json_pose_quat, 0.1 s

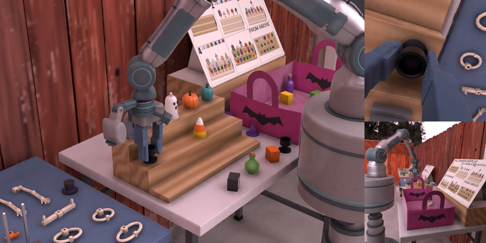R 474 399 105, 0 0 -100, 9 100 0, 33. Base. Camera -425 1415 861, 54 -72 -43, -80 -60 -1
{"arm": {"position": [0.474, 0.399, 0.105], "rotation": [0.001, 0.044, 0.999, -0.001], "gripper": 0.033}, "base": [0.000, 0.000, 0.000]}

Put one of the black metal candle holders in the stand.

{"arm": {"position": [0.473, 0.399, 0.101], "gripper": 0.022}}
